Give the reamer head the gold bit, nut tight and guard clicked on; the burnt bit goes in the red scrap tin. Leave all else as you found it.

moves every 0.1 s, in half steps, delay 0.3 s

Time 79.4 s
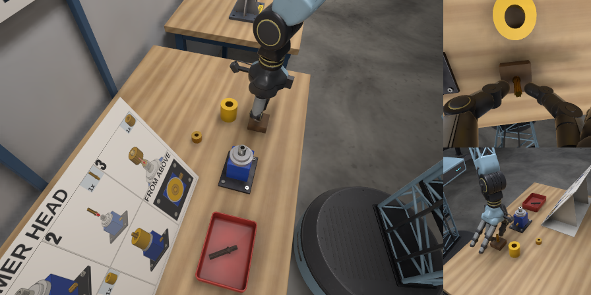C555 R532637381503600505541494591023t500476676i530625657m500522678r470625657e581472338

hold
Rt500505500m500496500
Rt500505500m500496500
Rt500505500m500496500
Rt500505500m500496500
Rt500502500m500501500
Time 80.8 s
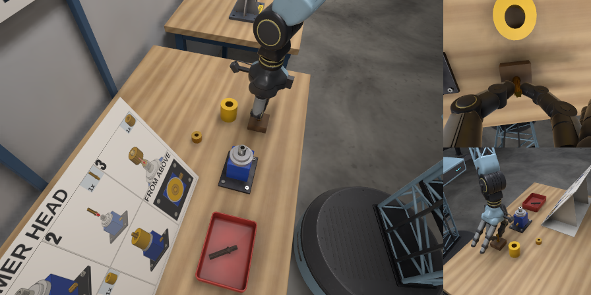C555 R532637381502600505541494591006t500485675i530619662m500514677r470618663e581472338

R498448495i500495504r500492505
R489440474r500492505e536470476
R479436450i500497502r500492504e537470463
R471438428i500498501r500496502e532472453
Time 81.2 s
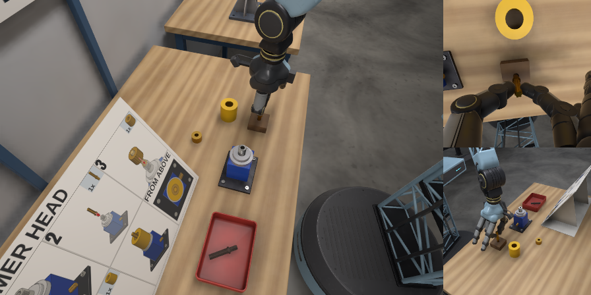C555 R532632381502600505541494591006t500485675i530609669m500514677r470608670e584469336

R467444417i500499500r500497501
R464448414i500499500r500497501
R464448412i500497501
R464448412500498500500i500495502r500497501
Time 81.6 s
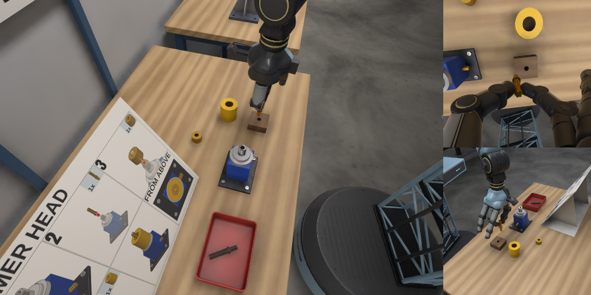C555 R529620374502600505541494591006t500485675i530605672m500514677r470599674e592463329

R466448413i500495503
R466452415i500495503
R466462419
R477494445i500498500
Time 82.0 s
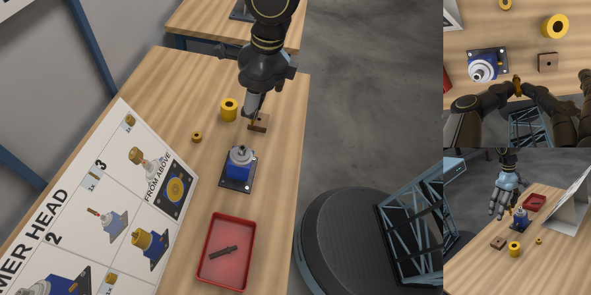C555 R521608354502600506541494591006t500485675i530601673m500514677r470596676e597459319

R488520471
R497524492i500499500
hold
hold
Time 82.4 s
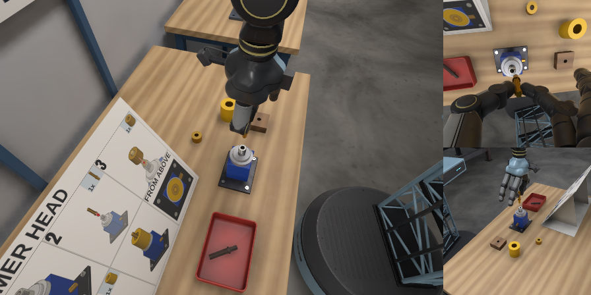C555 R515601338502600506540494591006t500485675i530596676m500514677r470595676e600458312

hold
R499508502501504498500
R500516500503510499500
R498522499
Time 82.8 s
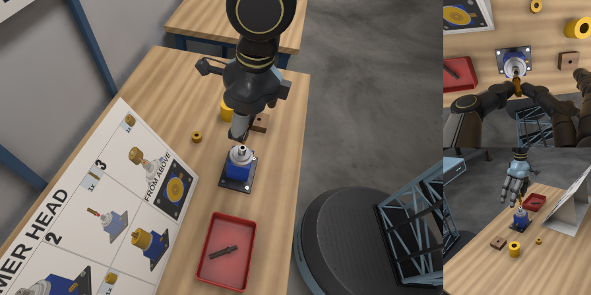C555 R515604337502600506540494591006t500485675i530596676m500514677r470595676e598459311

R500518500500506500500
R500510500
hold
hold
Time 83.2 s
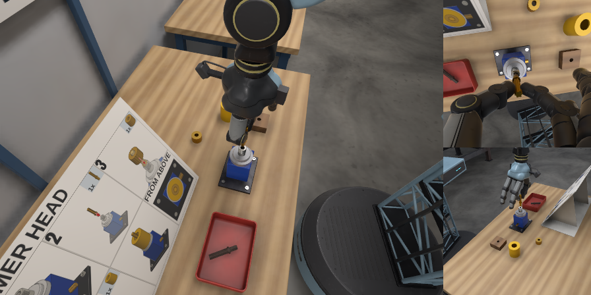C555 R514606337503600507544493589006t500485675i530596676m500514677r470595676e596461310

hold
hold
R502502501
R502504501
R501508503
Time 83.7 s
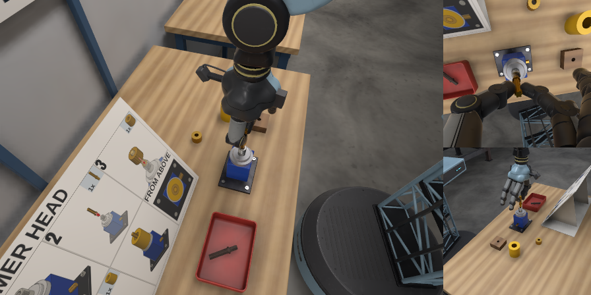C555 R514608337503600506546493589006t500485675i530596676m500514677r470595676e595461310

R501510503
R502510501
R500510500
R500512500
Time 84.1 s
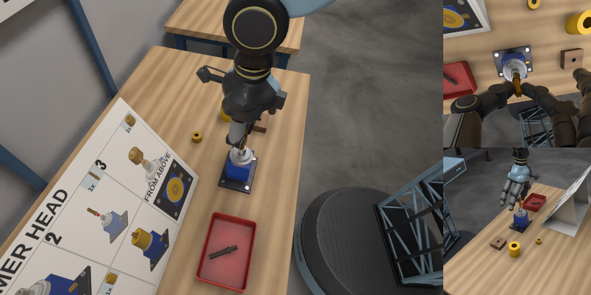C555 R514609337503600506546493589006t500485675i530596676m500514677r470595676e594461310

R500512500
R500512500
R500510500
R500512500
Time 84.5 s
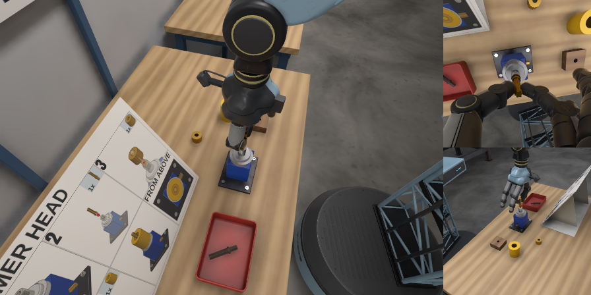C555 R515612337503600506545493589006t500485675i530596676m500514677r470595676e593462310

R502508501
R500498500
hold
R500500500
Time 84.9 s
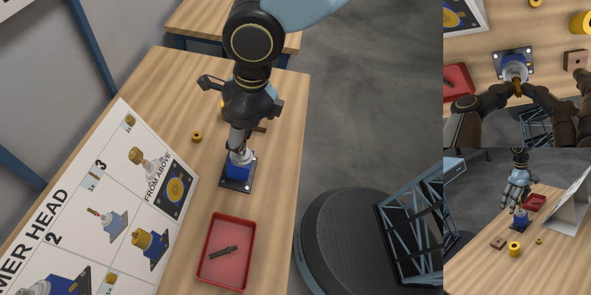C555 R514614337503600506546493589006t500486675i530596676m500514677r470595676e591463310

hold
hold
hold
Rt500510496i500499500m500482493
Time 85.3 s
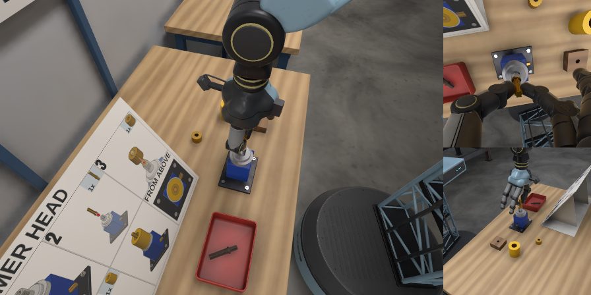C555 R515614337503600506546493589006t500485675i530596676m500514677r470595676e591463310

Rt500504498m500492497
Rt500499500i500501500m500499500
Ri500501500m500501500
hold
R500498500t500499500m500501500
R500478500t500498500m500502500
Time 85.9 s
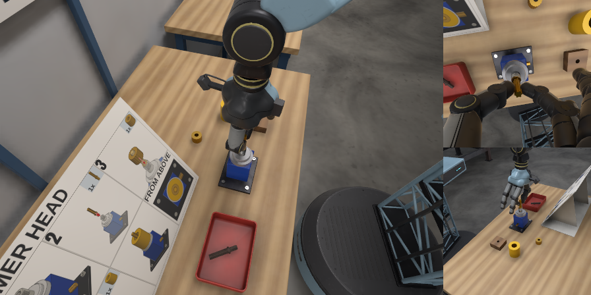C555 R515613337503600506546493589008t500484675i530596676m500515678r470595676e591463310

R499454502500498500500t500492500i500507497m500506500r500507497
R493434508500488500500t500489500i500517490m500510500r500518490
R484434517501474498500t500487500i500520487m500512500r500520489
R465462533499450497500t500489500i500519487m500509500r500518488
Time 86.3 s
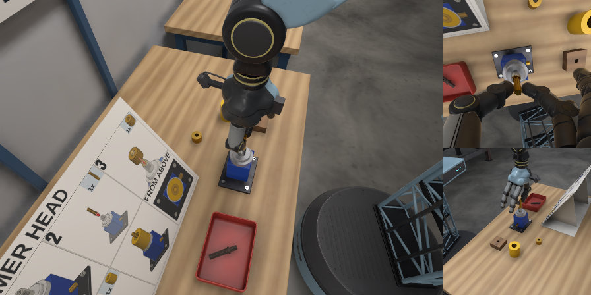C555 R514611337503600506545493589012t500482675i530596676m500518678r470595676e592463310

R451498545497430497500i500513490r500513490
R442520552497420497500i500508494r500509493
R443522555496418498500i500504496r500506495
R446518554496418498500m500501500
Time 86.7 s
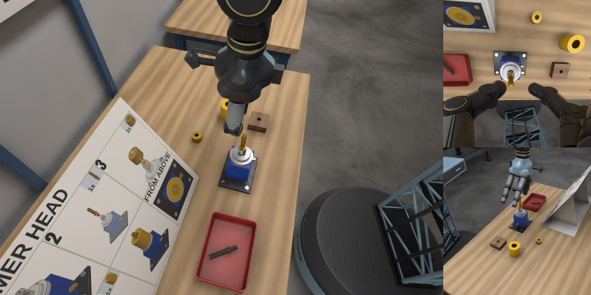C555 R510600342502600507521493598037t500469675i530619662m500529678r470617664e597459313

R446522554496416498500
R445526549496416500500r500501499
R451532545496414500500i500503497
R457540541497412501500i500503497
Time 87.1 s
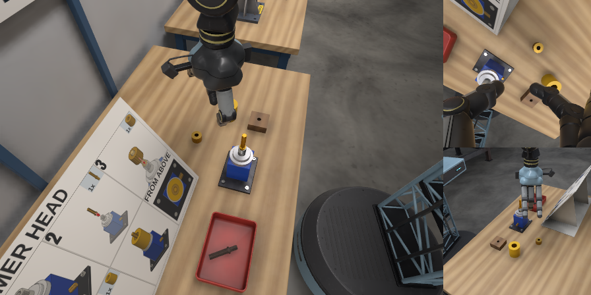C555 R498604353501600505461495592040t500467675i530621661m500531678r470624658e588465325

R462560536498410499500i500503497
R466582531496412498500i500503497
R475598524496416498500i500503497
R488606513496422500500
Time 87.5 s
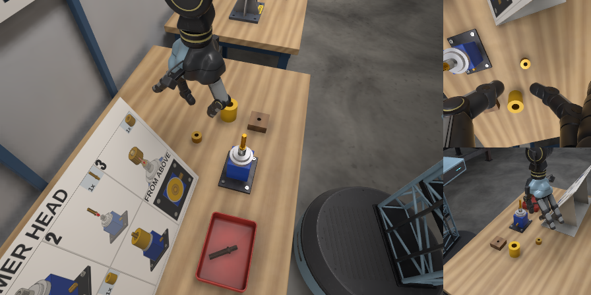C555 R489611361500600503418498558041t500467675i530618662m500531678r470625657e580473338

R497590503497438501500i500505496
R500570500497456501500
R501540498499474502500i500505496
Ri500505496
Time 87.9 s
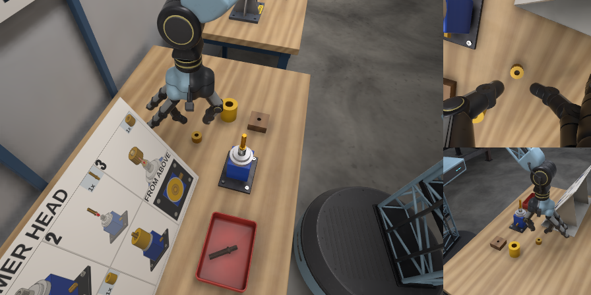C555 R483632366500600500400500494041t500467675i530616665m500531678r470625657e571486352

R501500498i500504496
hold
Ri500504496
R500508500
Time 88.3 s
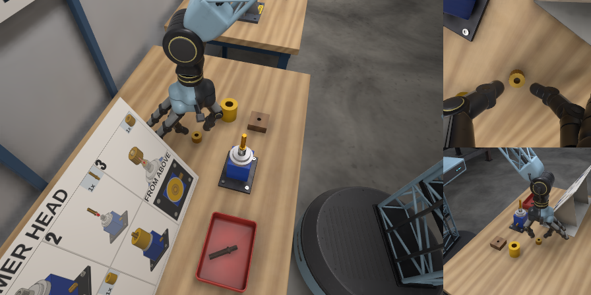C555 R483639366500600500402500478041t500467675i530621660m500531678r470625657e568491356

R500520500
R500532500
R500536500
R501532498
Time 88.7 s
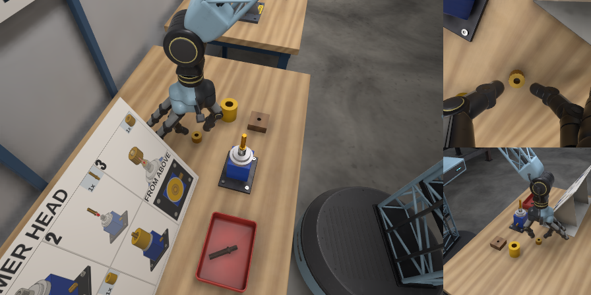C555 R483640366500600500402500478041t500467675i530621660m500531678r470625657e567491356

R500526500
R500516500
hold
hold
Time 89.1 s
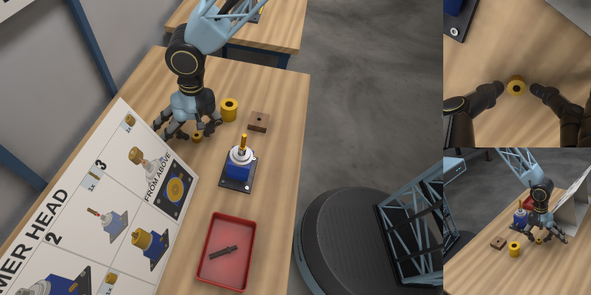C555 R483647366500600500402500478041t500467675i530621660m500531678r470625657e565495357

Rt500500501
Ri500503497
Rt500503500m500497500
Rt500505500m500493500
Rt500505500i500504496m500491500
Rt500505500m500496500
Rt500505500m500496500
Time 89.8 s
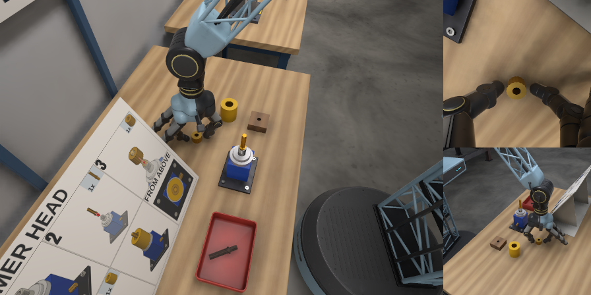C555 R483648366500600500402500478040t500467676i530621661m500531678r470625657e564497357

Rt500505500m500501500
Rt500504499i500504496m500494499r500499501
Rt500509496i500501499m500484494r500494505
Rt500515494i500497502m500474490r500493506
Rt500516494i500494504m500475489r500493506
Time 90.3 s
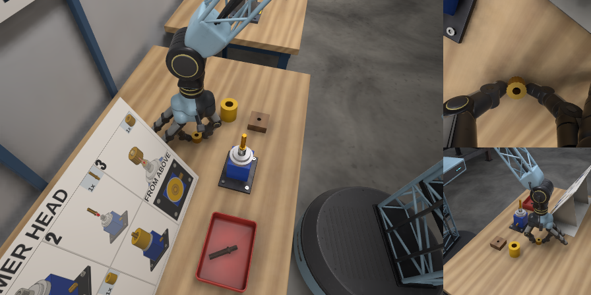C555 R483648366500600500402500478028t500473676i530620661m500524678r470625657e564497357

Ri500494504m500475490r500492506
Ri500497502r500492506
R500484500r500492506
R500462500i500502499r500492505
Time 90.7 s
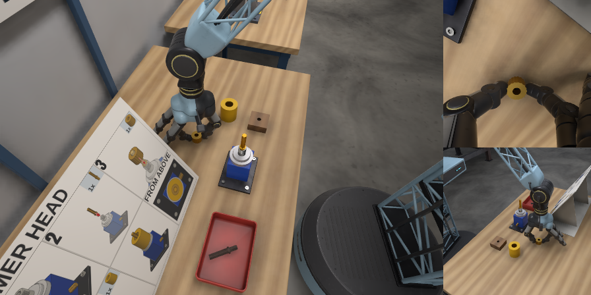C555 R483649366500600500402500478024t500474675i530611668m500522677r470618663e564497357

R500430500r500492505
R502408501
R500392500i500501499r500494503
R500388500e545448497
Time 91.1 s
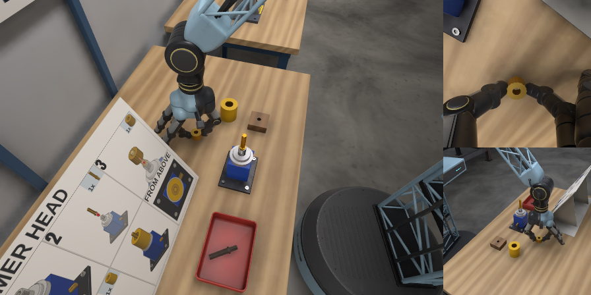C555 R483644366500600500402500478024t500474675i530606672m500522677r470607670e565495356

R500388500r500496502
R499390502r500496502
R499388497
R502390496
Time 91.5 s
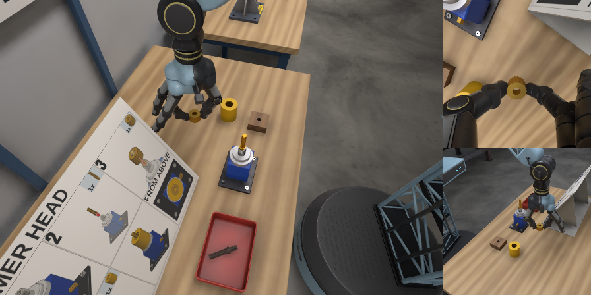C555 R483621366499600500402499478024t500474675i530604673m500522677r470600674e574483355

R512394492501498498500r500497501
R523400481499494497500
R529420471499466497500
R532444470501432498500
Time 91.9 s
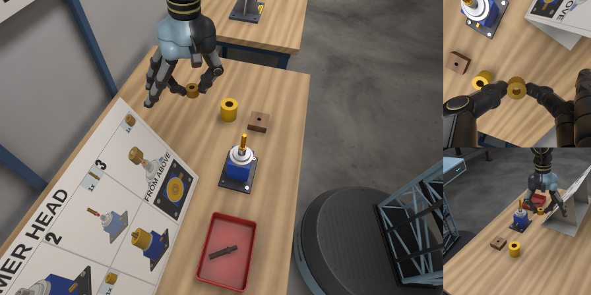C555 R484598365499600500402499478024t500474675i530603673m500522677r470597675e583474352

R534464470500410500500
R537470468498402499500
R541472463499402497500
R545476458501404498500
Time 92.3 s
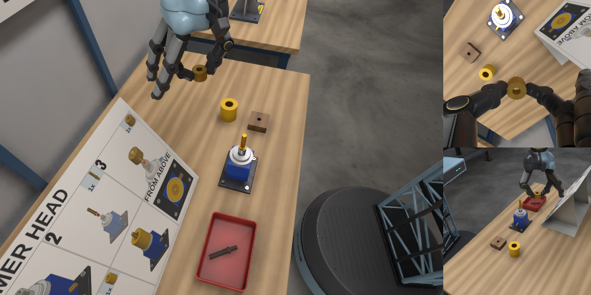C555 R490583360500600500415500447024t500474675i530603673m500522677r470595676e593465350

R547484454500404500500
R548486457500404500500
R544492460499404497500
R539500462499404497500e527490518
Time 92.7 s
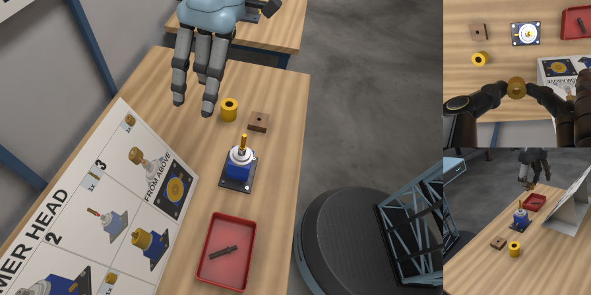C555 R499578352500600500470500405024t500474675i530603673m500522677r470595676e602460352

R535510467498404499500e521496524
R533518472500404500500e516500524
R528534473500404500500
R526554474498404499500
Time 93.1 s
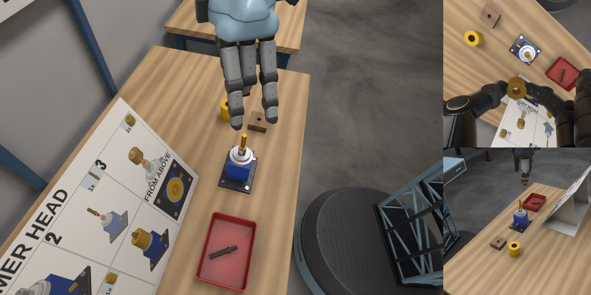C555 R508577343500600500539500408024t500474675i530603673m500522677r470595676e610456353

R518576483498406499500
R509590493498408499500
R504584495498422499500
R503566499500442500500
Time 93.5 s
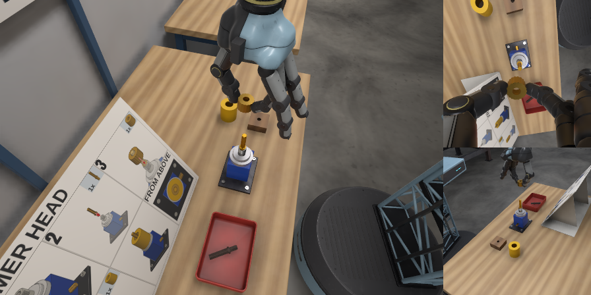C555 R513584338500600500585500448024t500474675i530603673m500522677r470595676e611457359

R503536499499468502500
R501512498499488502500
hold
hold
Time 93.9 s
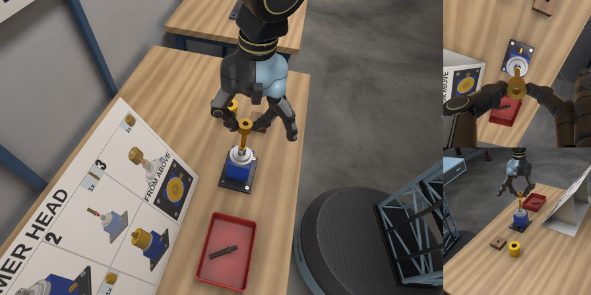C555 R515602337501600500600499505024t500474675i530603673m500522677r470595676e604466370

R502510501
R504522502
R502532501
R500536500
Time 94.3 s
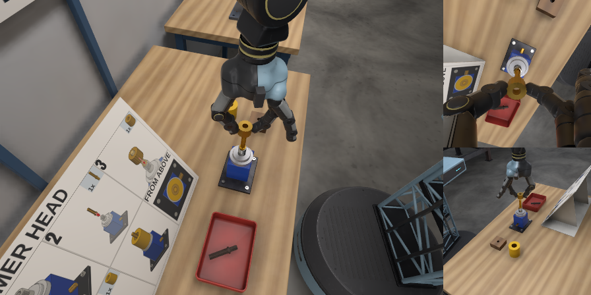C555 R514603337500600499600500508024t500474675i530603673m500521677r470595676e603466371

R500540500
R500540500
R502536501
R502530501
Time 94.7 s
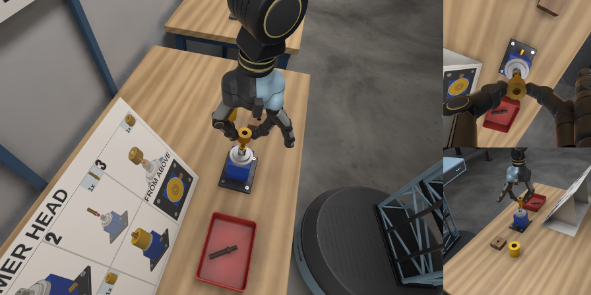C555 R515609337500600499600500507024t500474675i530603673m500522677r470595676e600469372

R500522500
R500516500
R500512500
R502510501
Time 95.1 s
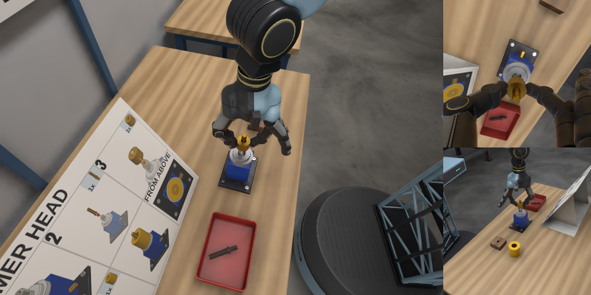C555 R515617338500600499600500507024t500474675i530603673m500522677r470595676e596472372

R501506498
R500502500
hold
hold
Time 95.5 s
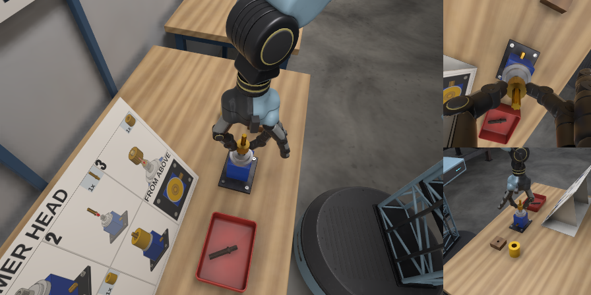C555 R515620338500600499600500507024t500474675i530603673m500521677r470595676e594474373

R500500500500540500500
R500502500500580500500
R500502500502600501500
R500500500502604501500
R499500502500604500500
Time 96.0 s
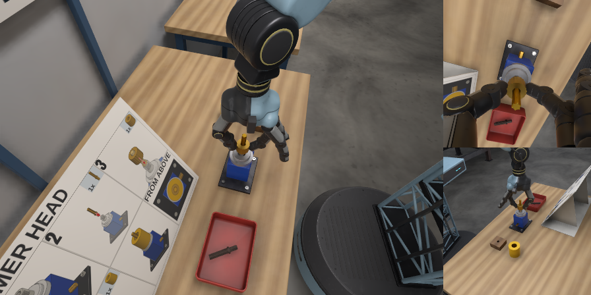C555 R515620338500600499599500489024t500474675i530603673m500522677r470595676e594473371

R499500502500604500500
R499500502500604500500
R499500502501604498500
R501500503500604500500
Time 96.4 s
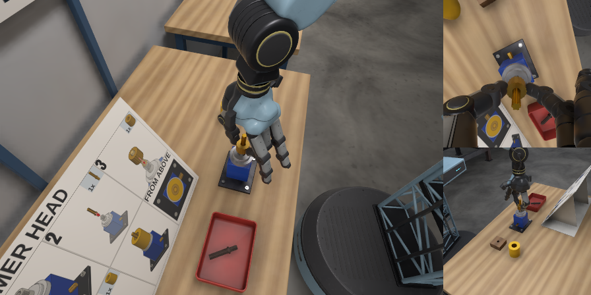C555 R515620337500600500565500424024t500474675i530603673m500522677r470595676e593468360

R501500503500604500500
R502500501500604500500
R501500503501604498500
R501500503501604498500
